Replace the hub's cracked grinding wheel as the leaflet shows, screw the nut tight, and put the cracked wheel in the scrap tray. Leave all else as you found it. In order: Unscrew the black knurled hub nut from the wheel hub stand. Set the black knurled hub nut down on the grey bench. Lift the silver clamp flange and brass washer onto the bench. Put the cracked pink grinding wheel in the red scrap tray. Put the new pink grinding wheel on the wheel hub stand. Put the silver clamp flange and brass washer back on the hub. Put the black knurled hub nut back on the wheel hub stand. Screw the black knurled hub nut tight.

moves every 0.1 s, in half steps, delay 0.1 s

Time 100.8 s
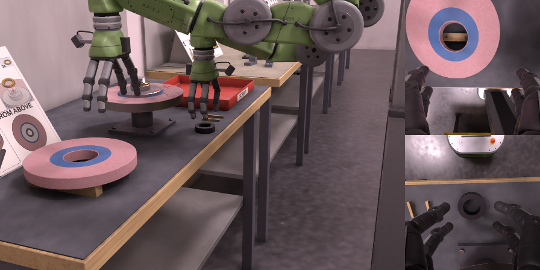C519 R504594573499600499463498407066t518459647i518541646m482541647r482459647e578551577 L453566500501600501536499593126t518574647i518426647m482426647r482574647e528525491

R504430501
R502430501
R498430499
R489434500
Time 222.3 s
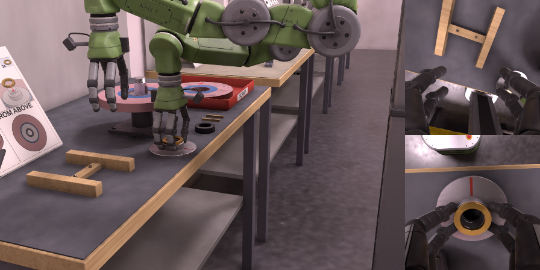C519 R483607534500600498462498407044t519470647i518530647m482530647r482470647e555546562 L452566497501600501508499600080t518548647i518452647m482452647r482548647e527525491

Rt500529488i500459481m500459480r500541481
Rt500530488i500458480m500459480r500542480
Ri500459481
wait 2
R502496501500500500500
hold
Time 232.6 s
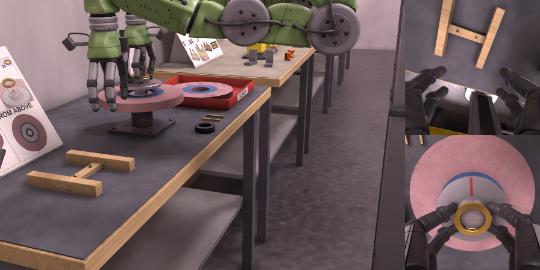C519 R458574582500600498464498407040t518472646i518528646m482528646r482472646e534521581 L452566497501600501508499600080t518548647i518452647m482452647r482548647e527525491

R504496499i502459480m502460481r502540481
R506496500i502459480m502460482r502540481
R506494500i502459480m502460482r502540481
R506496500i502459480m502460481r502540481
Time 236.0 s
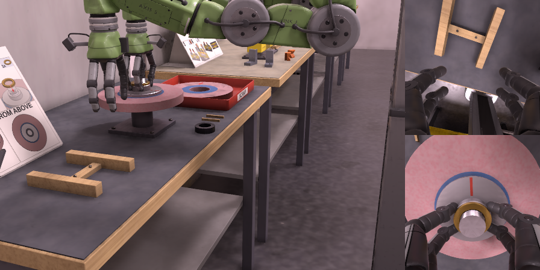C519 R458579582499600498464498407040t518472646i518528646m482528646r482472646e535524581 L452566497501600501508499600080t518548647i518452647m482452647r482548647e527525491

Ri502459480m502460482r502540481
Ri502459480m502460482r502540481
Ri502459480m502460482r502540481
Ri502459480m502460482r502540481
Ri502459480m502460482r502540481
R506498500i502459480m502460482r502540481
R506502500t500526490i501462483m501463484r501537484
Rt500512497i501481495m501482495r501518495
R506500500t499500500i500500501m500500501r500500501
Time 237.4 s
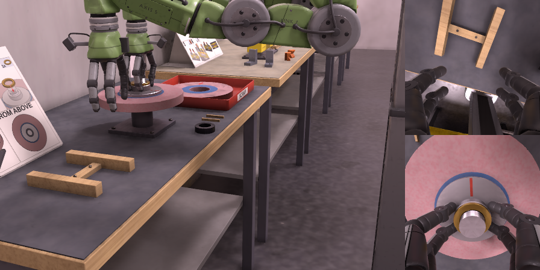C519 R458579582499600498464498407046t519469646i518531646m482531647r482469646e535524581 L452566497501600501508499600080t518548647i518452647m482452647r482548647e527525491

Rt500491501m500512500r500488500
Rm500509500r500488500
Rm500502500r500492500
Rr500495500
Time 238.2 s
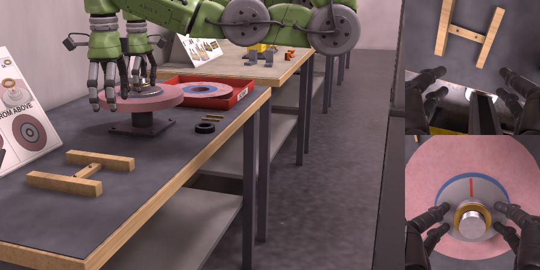C519 R458579582500600498464498407065t519459646i518540646m482541647r482454646e535524581 L452566497501600501508499600080t518548647i518452647m482452647r482548647e527525491

hold
hold
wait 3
R501498503
hold
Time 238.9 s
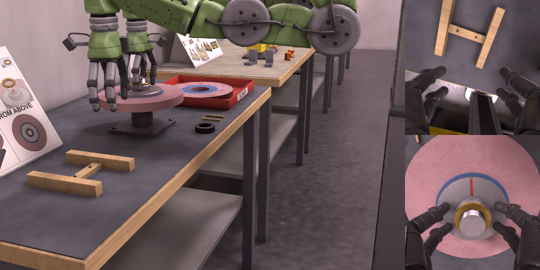C519 R458578582500600498464498407065t519459646i518540646m482541647r482459646e535524581 L452566497501600501508499600080t518548647i518452647m482452647r482548647e527525491

hold
hold
R504492499
R504482499
R504474501
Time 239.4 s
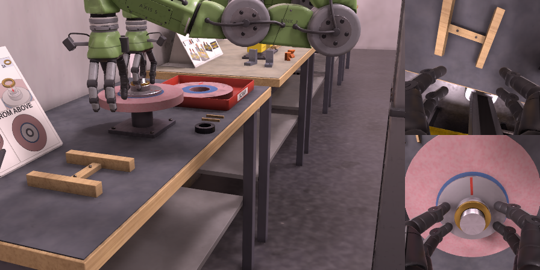C519 R458577582500600498464498407065t519459646i518540646m482541647r482459646e534523581 L452566497501600501508499600080t518548647i518452647m482452647r482548647e527525491

R504468501
R504460501
R507454498
R520452497
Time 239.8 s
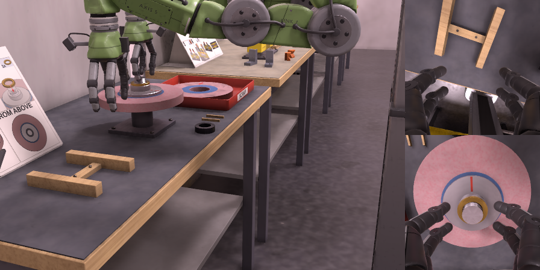C519 R458570582499600498464498407065t519459646i518540646m482541647r482459646e534520581 L452566497501600501508499600080t518548647i518452647m482452647r482548647e527525491

R537456492
R553472489
R564490489
R568500488501502498500
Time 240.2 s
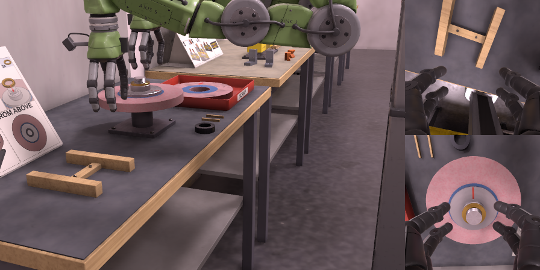C519 R468563580499600498464498407065t519459646i518540646m482541647r482459646e543520580 L452566497501600501508499600080t518548647i518452647m482452647r482548647e527525491

R566504488
R564506487501500498500e555508494 Le497502501
R566506488
R566506488
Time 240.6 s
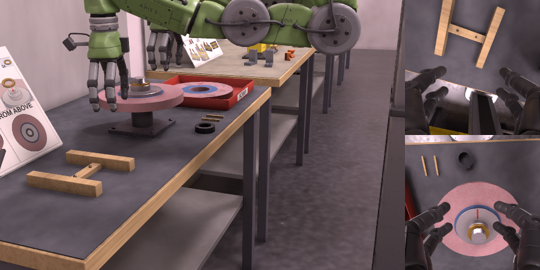C519 R481563577498600499463498407065t519459646i518540646m482541647r482459646e556523579 L452565497501600501508499600080t518548647i518452647m482452647r482548647e527525491

R566506488
R566506488e553520496
R566510488e552526498
R564518487
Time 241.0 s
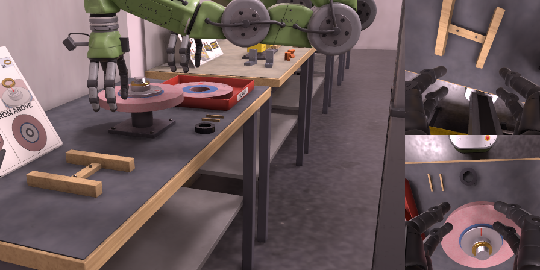C519 R493565575498600499463498407065t519459646i518540646m482541647r482459646e565526578 L452566497501600501508499600080t518548647i518452647m482452647r482548647e527526491

R557528489
R541544492
R525556494
R513564498
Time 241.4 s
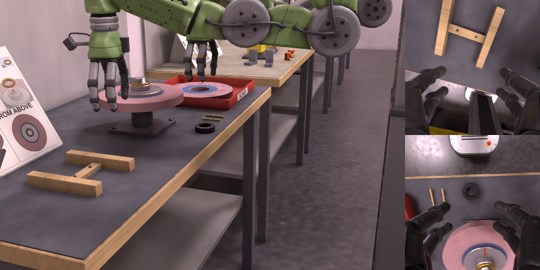C519 R503572572499600499463498407065t519459646i518540646m482541647r482459646e576532578 L452566497501600501508499600080t518548647i518452647m482452647r482548647e526526491

R504566499
R502564501
R504562501
R504556501
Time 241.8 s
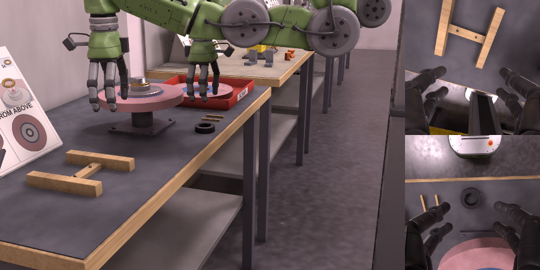C519 R504588572500600499463499407065t519459646i518540646m482541647r482459646e578545578 L452566497501600501508499600080t518548647i518452647m482452647r482548647e526526491

R504550501501502503500
R504540501
R503532499
R502524501
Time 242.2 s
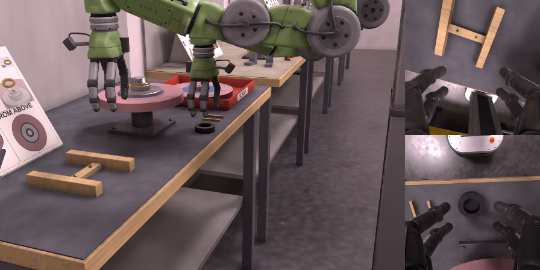C519 R504597572499600499462499407065t519459646i518540646m482541647r482459646e580550578 L452566497501600501508499600080t518548647i518452647m482452647r482548647e526526491

R502518501
R502508501
hold
hold
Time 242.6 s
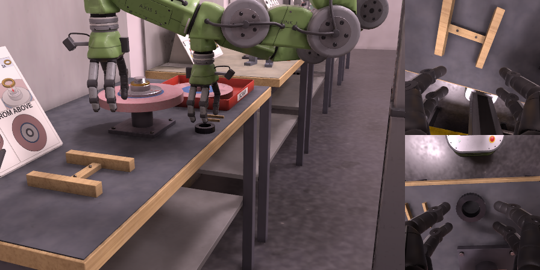C519 R504600572499600499462499407065t519459646i518540646m482541647r482459646e580551578 L452566497501600501508499600080t518548647i518452647m482452647r482548647e526526491

Rt500503500i500497500m500497500r500503500
R502504501i500495500m500495500r500505500
R501510503t500501500i500499500m500499500r500501500
R501510503t500504500i500495500m500494500r500505500
R504510501t500513498i500483497m500482497r500517497
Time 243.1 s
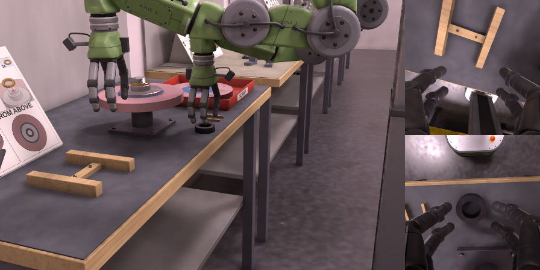C519 R504602573499600499462499407059t519462646i518537646m482538647r482462646e580552578 L452566497501600501508499600080t518548647i518452647m482452647r482548647e526526491

R504510501t500502500i500497500m500497500r500503500
R504510501t500496501i500505501m500505501r500496501
R501510503500498500500m500509501
R502510501
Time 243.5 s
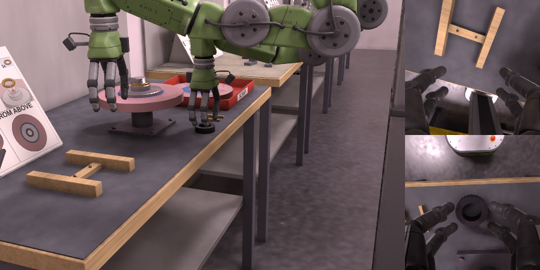C519 R504604573499600499463499407055t519464647i518535646m482535647r482465647e580553578 L452566497501600501508499600080t518548647i518452647m482452647r482548647e526526491

R502510501m500502500
R502510501
R501510503
R501510503
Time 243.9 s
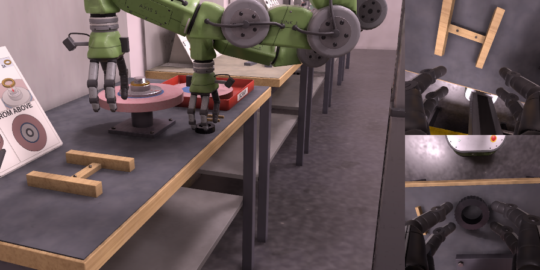C519 R504607573499600499463499407058t519463647i518537646m482537647r482464647e580554578 L452566497501600501508499600080t518548647i518452647m482452647r482548647e526526491

R504510501
R504508501498500499500
R502506501
hold
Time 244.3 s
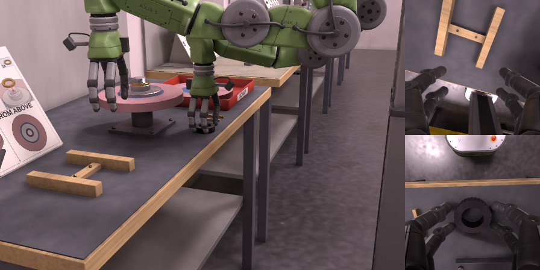C519 R504608573500600498463498407058t519463647i518537646m482537647r482464647e581555578 L452566497501600501508499600080t518548647i518452647m482452647r482548647e526526491

R502502501
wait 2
Rt500501500i500499500m500499500r500501500
Rt500507500i500494500m500494500r500506500
Rt500512500i500489500m500488500r500511500
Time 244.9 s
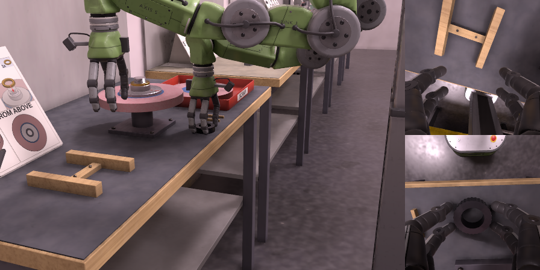C519 R504609573500600498463498407057t519464647i518536647m482536647r482464647e580555578 L452566497501600501508499600080t518548647i518452647m482452647r482548647e526526491

Rt500506499i500492499m500492499r500508499
Rt500515496i500478494m500478494r500522494
Rt500526490i500462485m500463485r500536485
Rt500532486i500456479m500457479r500543479
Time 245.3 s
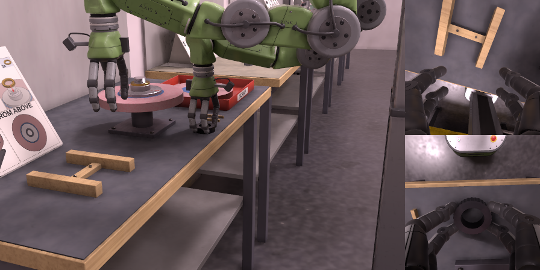C519 R504609573500600498463498407042t519471646i518529646m482528646r482472646e580555578 L452566497501600501508499600080t518548647i518452647m482452647r482548647e526526491

Rt499530487i500458480m500459480r500541480
Rt499528488i500459481m500461481r500539481
Rt499527489i500460482m500461482r500538483
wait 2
R504490501
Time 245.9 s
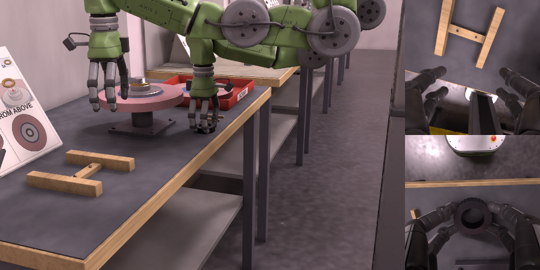C519 R504609573500600498463498407041t519472646i518529646m482528646r482473646e580555578 L452566497501600501508499600080t518548647i518452647m482452647r482548647e526526491

R504482501
R502468501
R503456499
R503442499
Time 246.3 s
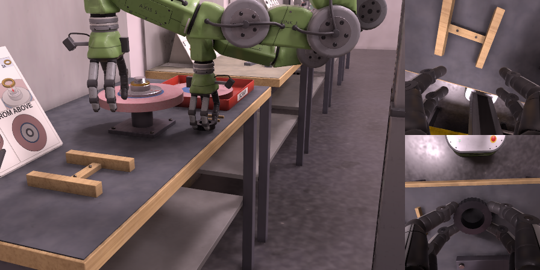C519 R504604573499600498463498407041t519472646i518529646m482528646r482473646e580553578 L452566497501600501508499600080t518548647i518452647m482452647r482548647e526526491

R502432501
R502426501
R502426501
R504432499
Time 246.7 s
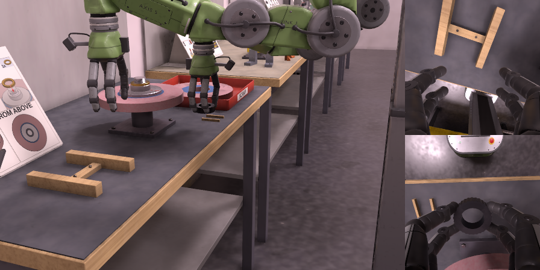C519 R504592573499600498463498407041t519472646i518529646m482528646r482473646e579548578 L452566497501600501508499600080t518548647i518452647m482452647r482548647e526526491

R503440499500498500500e494454500 Le497502501
R502462501500490500500
R502482501501480498500
R502488501501472498500
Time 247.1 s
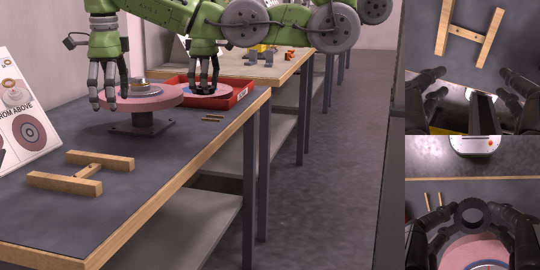C519 R505580573499600498468498405041t519472646i518529646m482528646r482473646e578539578 L452566497501600501508499600080t518548647i518452647m482452647r482548647e526526491

R500484500500464500500
R500482500500462500500
R500480500500462500500e492492499
R502476501499462502500e492494499
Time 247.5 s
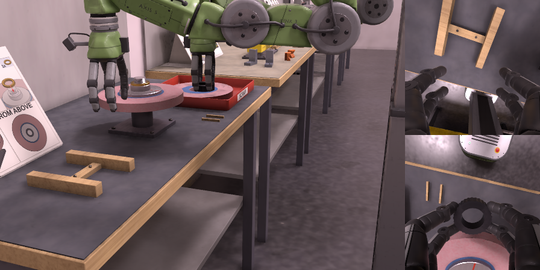C519 R504577573500600498494498400041t519472646i518529646m482528646r482473646e577536578 L452566497501600501508499600080t518548647i518452647m482452647r482548647e526526491

R499472502499462502500e490492498
R499470502500462500500
R499474502500462500500
R497474501500460500500e489486500
